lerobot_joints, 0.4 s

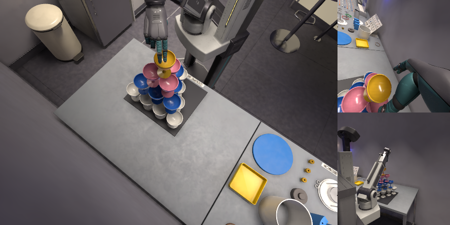R joints -25 133 100 23 -101 -25, 468 289 467, -2 2 -100, 47 88 1, 93, tips 15 -10 122, 24 103 119, 6 105 123, -9 31 77, -18 32 67. Torso joints 630. Base. Camera 700 667 981, -22 -27 -94, -85 52 5
{"j1.pos": -24.8, "j2.pos": 133.1, "j3.pos": 99.9, "j4.pos": 23.3, "j5.pos": -101.4, "j6.pos": -25.1, "grip.pos": 100, "thumb_x.pos": 15.1, "thumb_y.pos": -9.8, "thumb_z.pos": 122.0, "index_x.pos": 24.3, "index_y.pos": 102.9, "index_z.pos": 119.3, "middle_x.pos": 6.0, "middle_y.pos": 104.6, "middle_z.pos": 123.0, "ring_x.pos": -8.5, "ring_y.pos": 31.0, "ring_z.pos": 76.7, "little_x.pos": -17.8, "little_y.pos": 31.7, "little_z.pos": 66.7, "t1.pos": 630.0, "forward.pos": 0.0, "left.pos": 0.0, "turn_left.pos": 0.0}

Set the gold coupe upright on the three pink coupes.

{"j1.pos": -14.8, "j2.pos": 133.1, "j3.pos": 152.8, "j4.pos": 28.6, "j5.pos": -104.7, "j6.pos": -31.7, "grip.pos": 100, "thumb_x.pos": 15.3, "thumb_y.pos": -9.0, "thumb_z.pos": 122.0, "index_x.pos": 24.3, "index_y.pos": 103.2, "index_z.pos": 119.6, "middle_x.pos": 6.0, "middle_y.pos": 104.8, "middle_z.pos": 123.0, "ring_x.pos": -8.5, "ring_y.pos": 31.3, "ring_z.pos": 77.3, "little_x.pos": -17.7, "little_y.pos": 32.3, "little_z.pos": 70.7, "t1.pos": 630.0, "forward.pos": 0.0, "left.pos": 0.0, "turn_left.pos": 0.0}
